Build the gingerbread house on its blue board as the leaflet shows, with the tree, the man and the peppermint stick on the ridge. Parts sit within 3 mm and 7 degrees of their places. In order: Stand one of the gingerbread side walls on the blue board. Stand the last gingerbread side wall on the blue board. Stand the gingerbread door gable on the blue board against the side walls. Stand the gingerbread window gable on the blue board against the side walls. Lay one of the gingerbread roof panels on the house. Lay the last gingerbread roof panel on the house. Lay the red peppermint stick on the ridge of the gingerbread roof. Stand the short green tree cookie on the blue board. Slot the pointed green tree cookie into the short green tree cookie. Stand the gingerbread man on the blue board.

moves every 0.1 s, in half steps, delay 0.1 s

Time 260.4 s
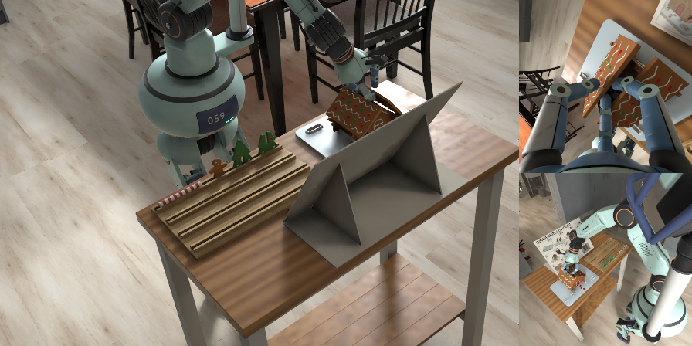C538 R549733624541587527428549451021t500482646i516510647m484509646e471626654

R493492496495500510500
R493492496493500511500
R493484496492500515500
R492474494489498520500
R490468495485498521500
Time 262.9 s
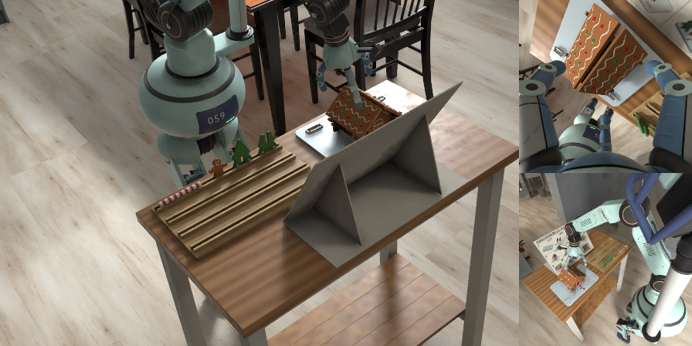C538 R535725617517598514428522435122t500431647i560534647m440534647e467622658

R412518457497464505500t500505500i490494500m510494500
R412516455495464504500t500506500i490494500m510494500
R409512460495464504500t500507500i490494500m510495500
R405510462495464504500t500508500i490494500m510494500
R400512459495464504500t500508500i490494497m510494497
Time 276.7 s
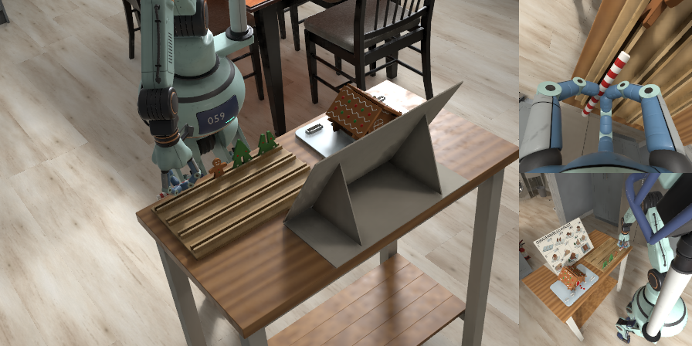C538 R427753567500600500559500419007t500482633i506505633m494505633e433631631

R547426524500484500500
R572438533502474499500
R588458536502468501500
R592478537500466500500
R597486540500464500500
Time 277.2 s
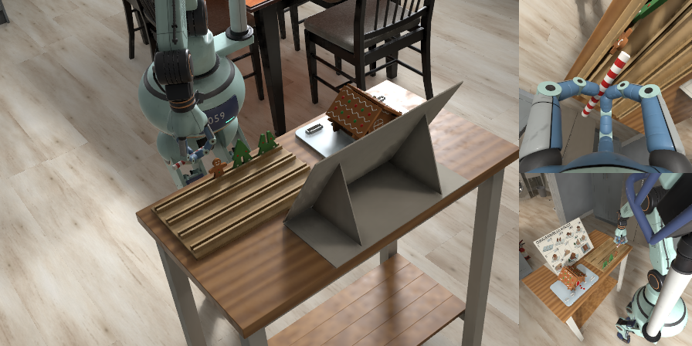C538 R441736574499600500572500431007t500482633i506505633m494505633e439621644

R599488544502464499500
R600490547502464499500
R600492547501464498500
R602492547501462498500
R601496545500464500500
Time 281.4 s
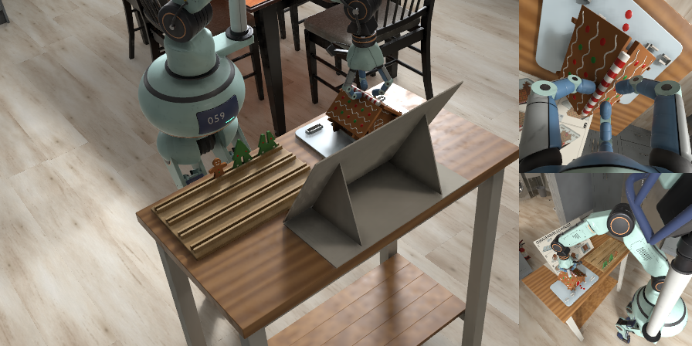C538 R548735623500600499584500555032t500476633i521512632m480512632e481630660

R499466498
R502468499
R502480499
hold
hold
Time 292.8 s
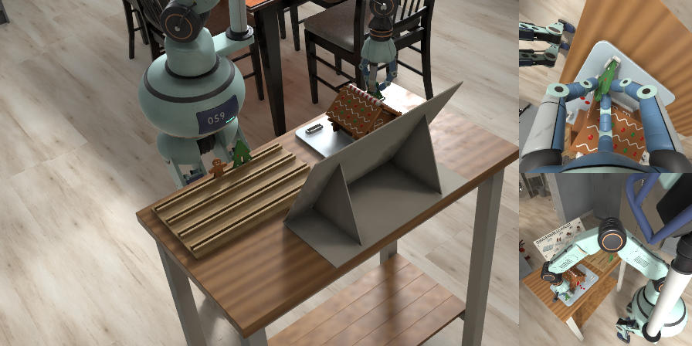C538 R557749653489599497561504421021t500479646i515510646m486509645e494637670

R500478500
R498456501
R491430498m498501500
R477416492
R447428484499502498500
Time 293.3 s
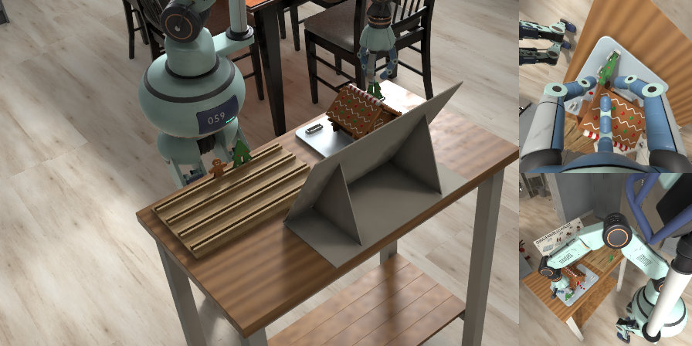C538 R555735652490599497561504421032t500476647i521512647m480512647e487630672

R420448478501502498500
R404472472
R396488466502500499500
R394498461501502498500
R396500460
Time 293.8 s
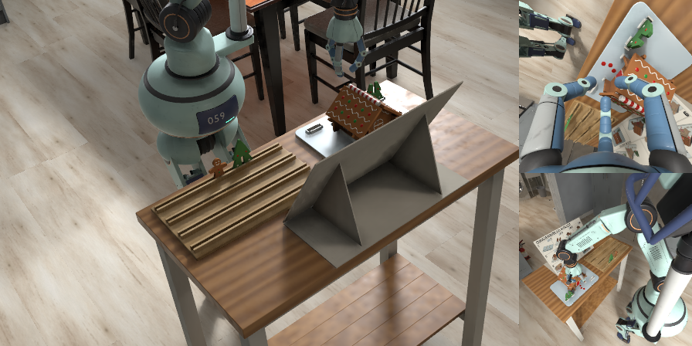C538 R533728645492600498561503421032t500476647i521512647m479512647e471619672

R400498453500502500500
R409496446499500498500
R410496437499500498500
R413496432500502500500
R414498428502502499500
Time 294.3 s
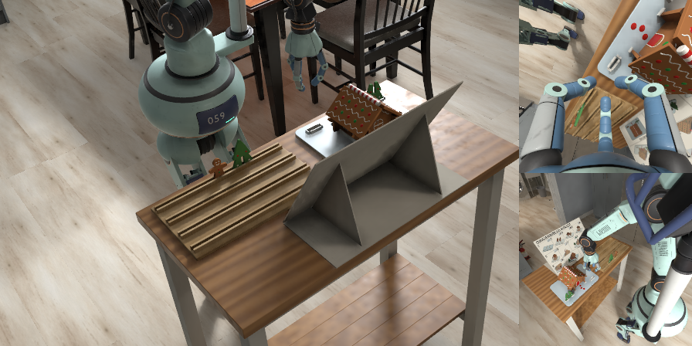C538 R507727631495600499560502420032t500476647i521512647m479512647e454612672

R416500427501502498500
R414502428
R414502428498500499500
R416502427499500498500
R420500428499502498500
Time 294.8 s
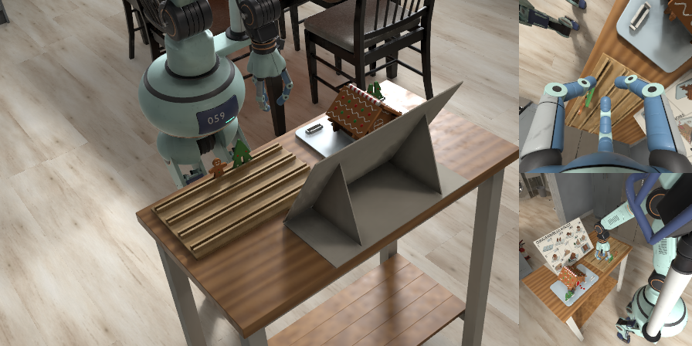C538 R481727609499600500559501419032t500476647i521512647m479512647e446611668

R424498429
R429498436500502500500
R449512457
R467528474
R486522489498500501500
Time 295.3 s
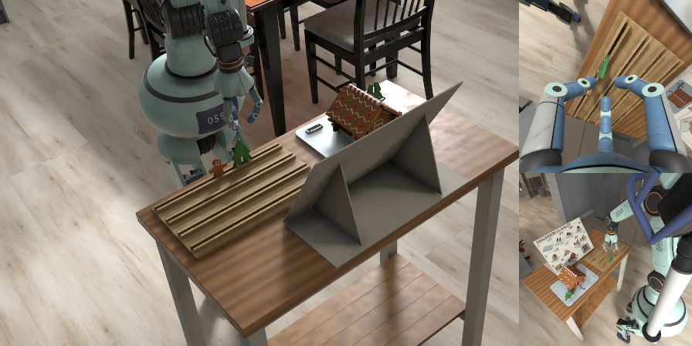C538 R466729596500600501558501418032t500476647i521512647m479512647e444613662

R497508497
R500500500
hold
R500504500
R498520499
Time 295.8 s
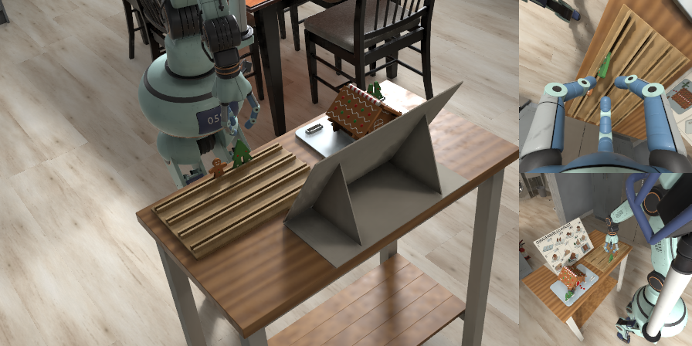C538 R465731595500600500558500418032t500476647i521512647m479512647e444614660

R498538499
R498546501
R500544500
R500538500
R498528501
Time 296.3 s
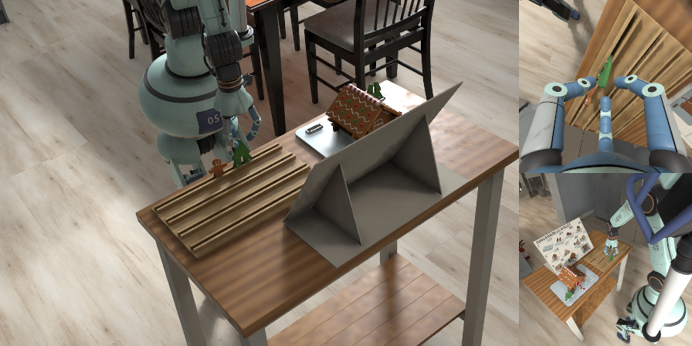C538 R465742595500600500558500418032t500476647i521512647m479512647e447617653

R498514501
hold
hold
Rt500506500i496497500m504497500
hold
Rt500506500i496497500m504497500
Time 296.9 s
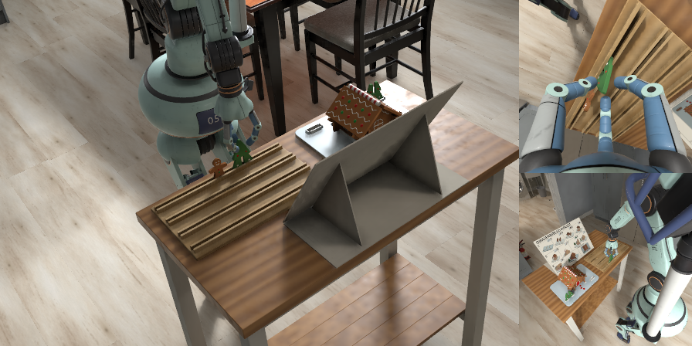C538 R465743595500600500558500418027t500479647i519511647m481511647e447618652

Rt500506500i495497500m504498500
Rt500506500i495498500m504498500
Rt500506500i495497500m504498500
Rt500506500i495497500m505498500
Ri499499500m505497500
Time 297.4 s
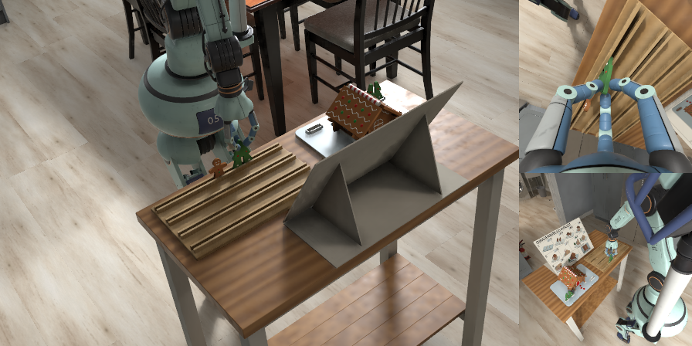C538 R465743595500600500558500418012t500488647i513508647m487508647e447618652

Rt500505497i494496496m505497497
R498494501t500513492i483489489m516490490
R498486501t500521486i474484480m524485481
R500488500t500517490i480487486m518488487
Rt500518490i487487490m511488491
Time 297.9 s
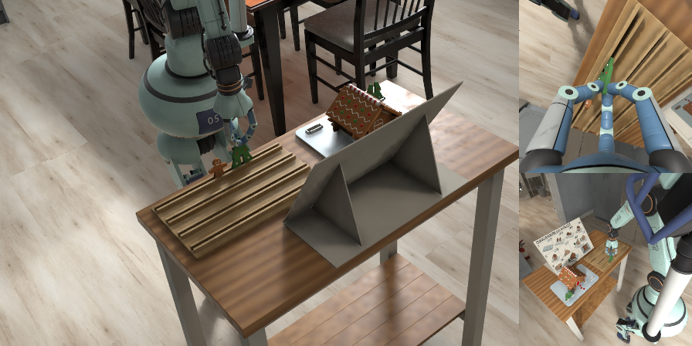C538 R464741595500600500558500418003t500490646i506507644m494507644e446617654

Ri488487491
Rm510487491
R500496500
R499478498t500518489i489486490
R501458502500498500500
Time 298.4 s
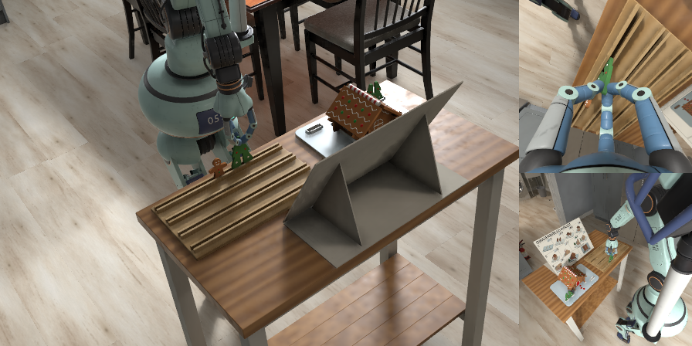C538 R464740595500600500558500418003t500489647i506507645m494507644e446617654

R511440516500492500500i489485490m509486491
R526434532500484500500
R545452551500474500500t500521488i489484490m510485491
R557476566502466501500t500523485i486483487m512484488
R564490573502464501500t500525483i484482485m514483486
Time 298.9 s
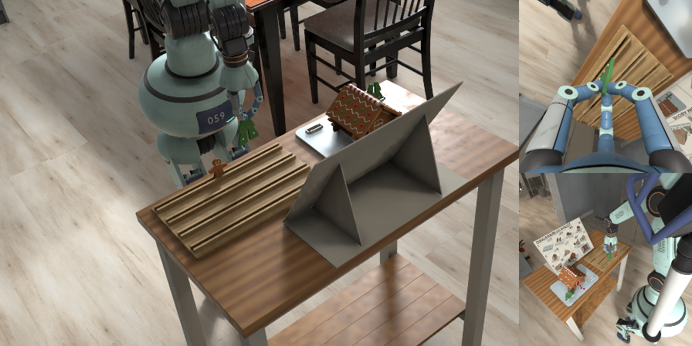C538 R471727603500600500570500428003t500489647i506506645m494506644e444612666

R565492572502462499500i483481484m515482485
R565494572502462499500t500525484i484481484
R568494574502462499500m515482486
R567494572502462499500
R567492570504462499500
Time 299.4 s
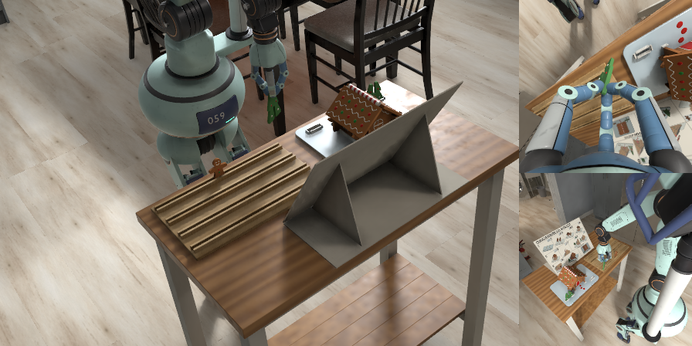C538 R489725623499600500590501457003t500489646i506506644m494506644e444609675

R567490570504462499500i485480485m513482487
R568490565502462499500
R572492560502462499500
R579494556502462499500
R585498548502460499500t500525483i486480485m512481487
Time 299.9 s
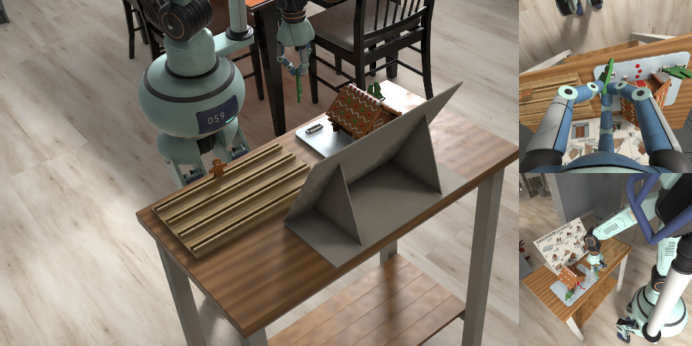C538 R507722641498600500600502491003t500489646i506506644m494506644e447609677

R587500541504460499500
R594498535504462499500i487480486m511481488
R600496528502462499500
R609496522500462500500
R609498515500462500500t500526483i488480487
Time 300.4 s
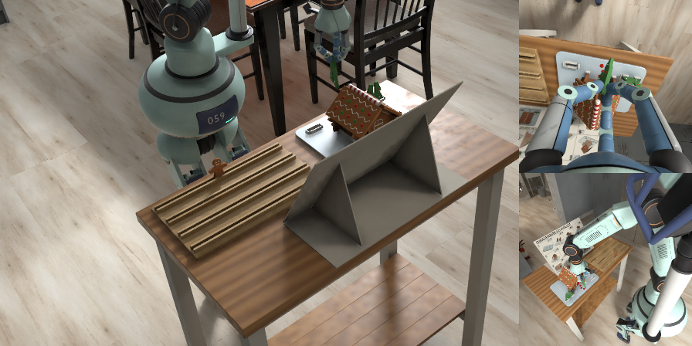C538 R533721651497600501596503527002t500489646i506506644m494505644e461614675

R604498513502464499500
R593500510501468498500i489479487m510481489
R565514508501478498500
R535528504499488498500
R515522502499494498500t500527482i490479487m509481489
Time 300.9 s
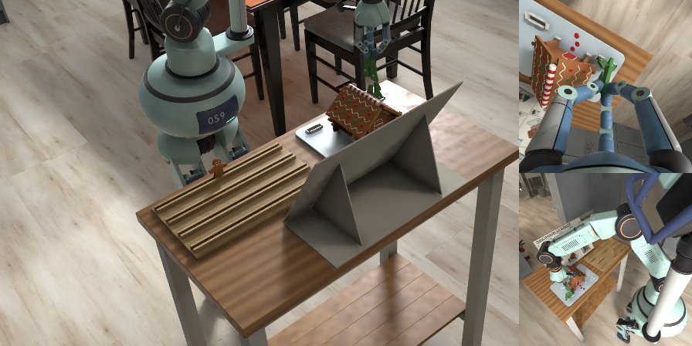C538 R556724654496600500585503553002t500489647i506505644m494505644e481625673

hold
hold
hold
R499510498
R499522498499498498500
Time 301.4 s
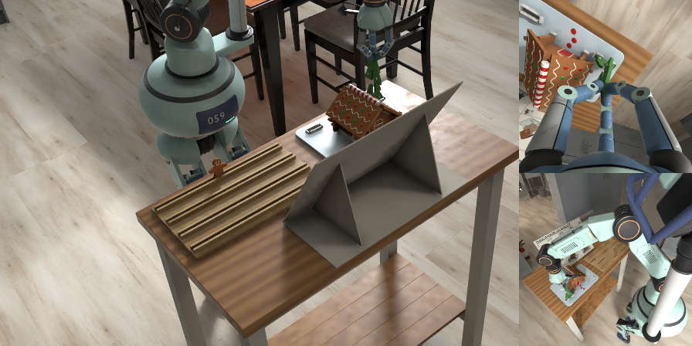C538 R557725654497600500584502554002t500489647i506505644m494505644e482626673

R499528498
R498528501i490479488m508480490
R500528500
R501526502
R500518500
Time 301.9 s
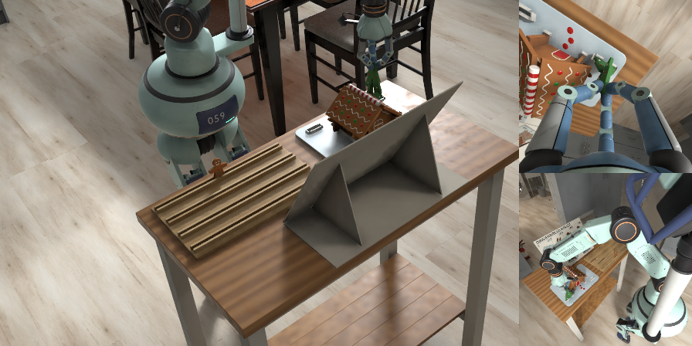C538 R557732654498600500584502555002t500489647i506505645m494505644e484627672

R500506500
hold
hold
R500504500
R500510500498498501500
R498512501
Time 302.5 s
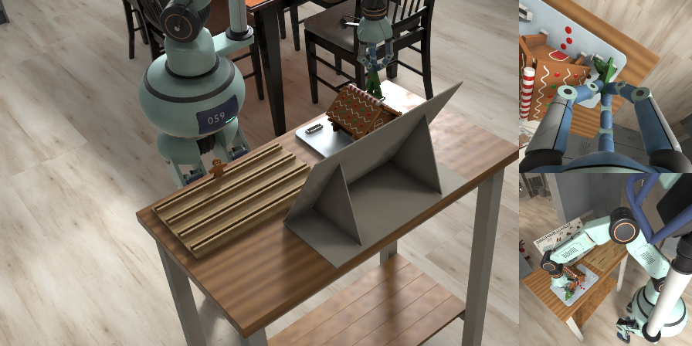C538 R557734654498600500584502555002t500488647i506505645m494505644e485628672

R498512501t500528481
R498514501
R500520500
R500524500
R500526500
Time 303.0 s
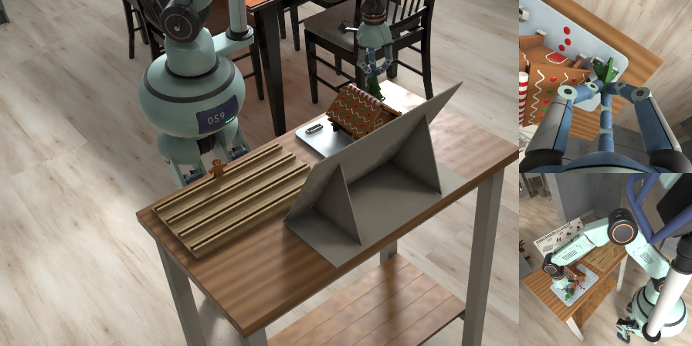C538 R556738654498600499583503555002t500488647i506505645m494505644e486629672

R498524501
R498520499
R499512498
hold
hold
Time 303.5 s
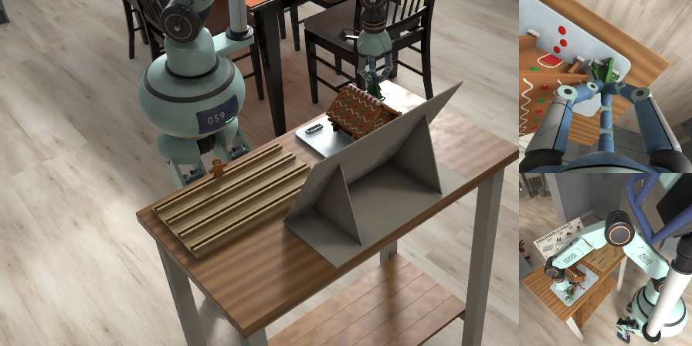C538 R556743654498600499583502555002t500489646i506505645m494505644e488631671

R499502498t500515492i493492495m506492496
Rt500499500i499500500m501500500
Rt500498500i502501500m498501500
Rt500496500i504501500m496501500
Rt500490500i511504500m490504500
Rt500487500i514505501m486505501
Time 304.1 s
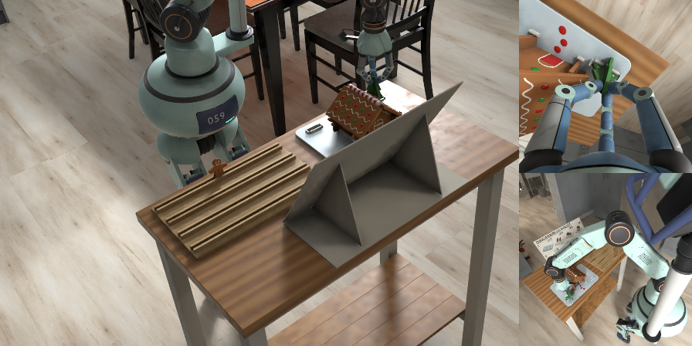C538 R556743654498600499583503555012t500484646i510508645m490508645e488631671

R500500500
Rt500497500i506502501m494502501
hold
R500498500
Rt500501500
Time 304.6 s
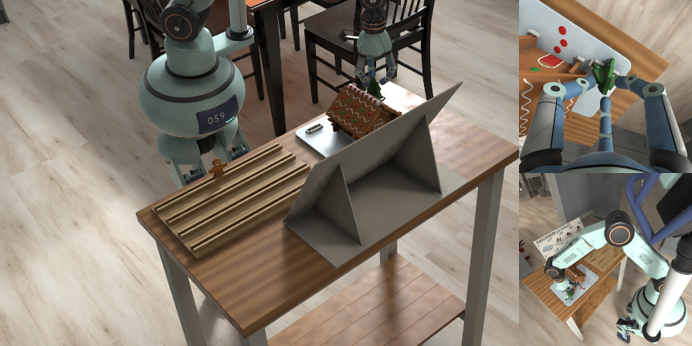C538 R556743654498600499583502555033t500475646i521512646m479512646e488631671

hold
hold
R501480502
R498456501
R490436495502504499500
R475430485502510501500
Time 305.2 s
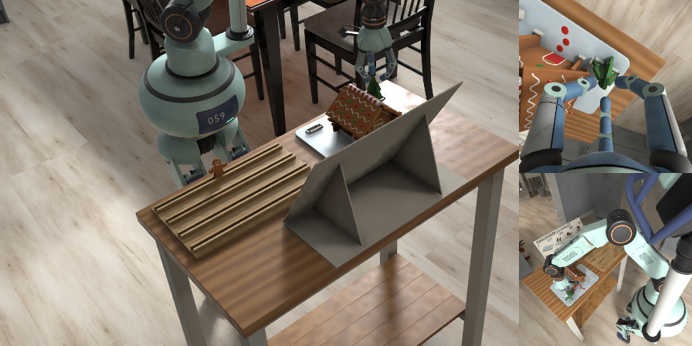C538 R556738654498600499583502555032t500476646i521512646m479512646e486629671

R447444468502522501500
R422468455505530503500
R413484447507536502500
R412496443507536502500
R411500441505536503500
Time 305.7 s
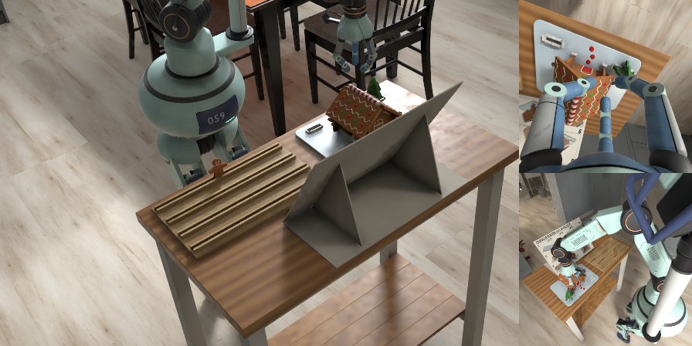C538 R541726645498600503593501536032t500476646i521512646m479512646e472620670

R413500440505536503500
R411502441507538502500
R414504442507538502500
R413502440505538503500
R413498440504536501500
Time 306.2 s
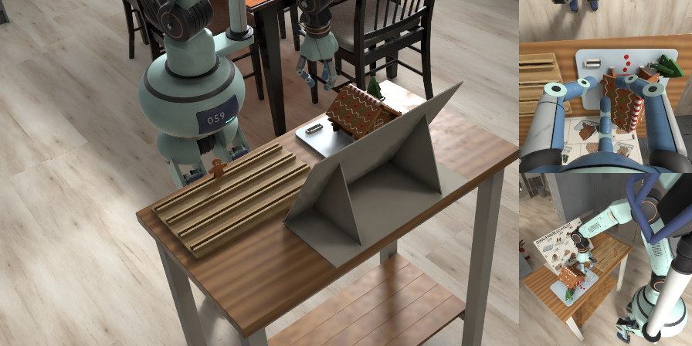C538 R517727629499599510600501502032t500476646i521512646m479512646e460616666

R413500440506536500500
R411504441506536500500
R409504441504536499500
R409502441504536499500
R410500443504536499500
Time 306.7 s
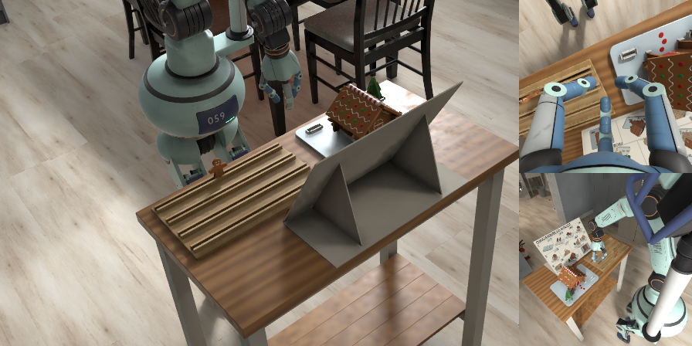C538 R493727613505599516595500468032t500476646i521512646m479512646e451615662

R412500443506536498500
R410502443506536498500
R408504442504536499500
R405502441503538497500
R405502441503536497500
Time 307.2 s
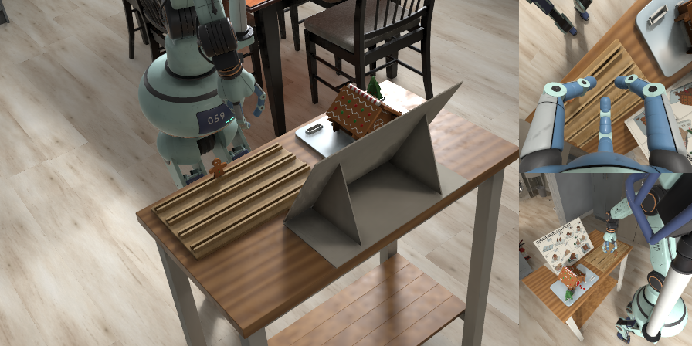C538 R469727597513598518578500438032t500476646i521512646m479512646e444616655

R415514446501532498500
R434528459501526498500
R460538477502518499500
R484542490500508500500
R499528498
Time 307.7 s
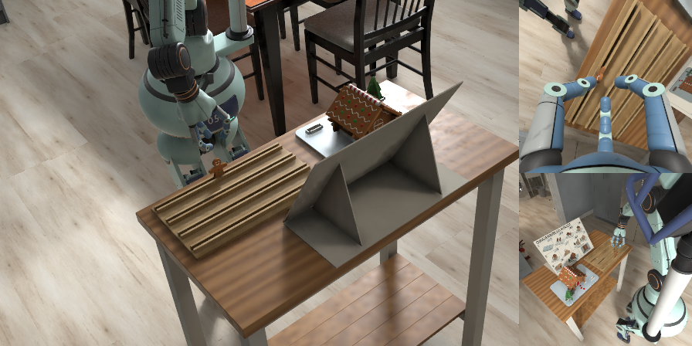C538 R449732584521596516559500419032t500476646i521512646m479512646e437621645

R500512500
hold
hold
R500518500
R500536500
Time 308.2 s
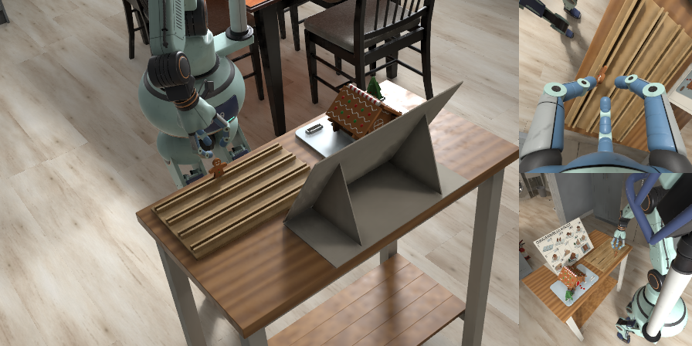C538 R449736584521597515558500419032t500476646i521512646m479512646e437622643

R502544499
R500546500
R499538498
R499528498
R500514500
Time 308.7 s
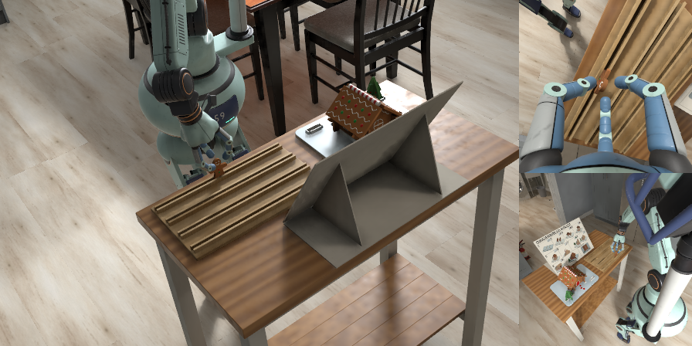C538 R449748584521597515558500419032t500476646i521512646m479512646e437627636

hold
hold
Rt500504500i496498500m503498500
hold
Rt500504500m503498500
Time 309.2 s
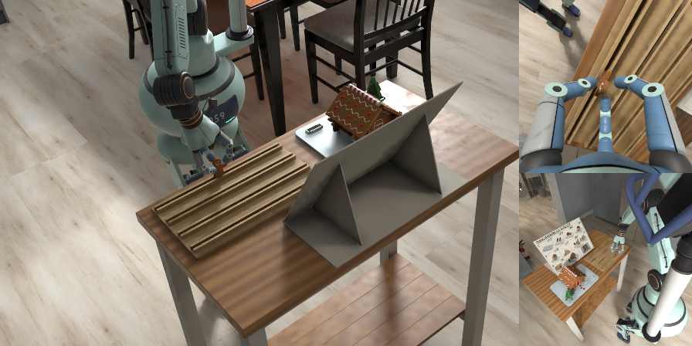C538 R449749584521597515558500419029t500478646i519511646m480511646e437627636

Rt500504500i496498500m503498500
Rt500504500i496498500m503498500
Rt500504500i496498500m504498500
Rt500504500i496498500m504498500
Rt500504500i496498500m504498500
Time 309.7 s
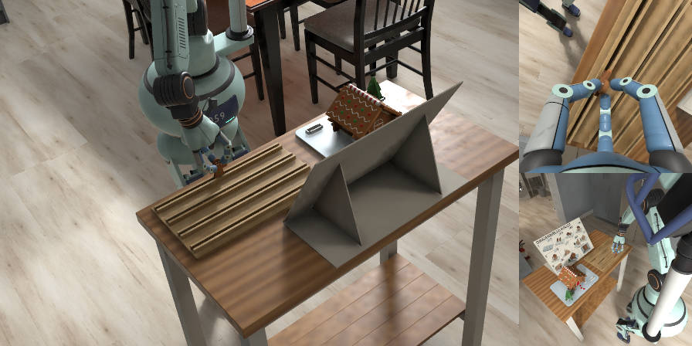C538 R449749584521597515558500419015t500485646i513508646m486508646e437627636

Rt500504500i496498500m504498500
Rt500499500i496497500m504498500
Rt500504498i495496497m505497497
R500492500t500513493i486491490m514491490
R502484499t500522487i478486482m522486483
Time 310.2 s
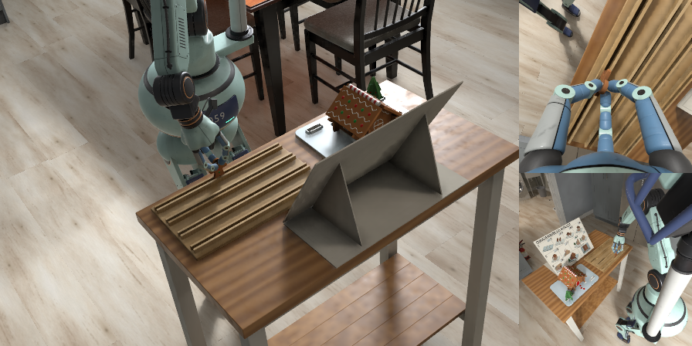C538 R449749584521597515558500419008t500486646i509506646m490506645e437627636

R502486499t500523485i479485482m521486483
Rt500523486i481485484m518486485
R500500500
Ri482484485m517485486
Rt500522487
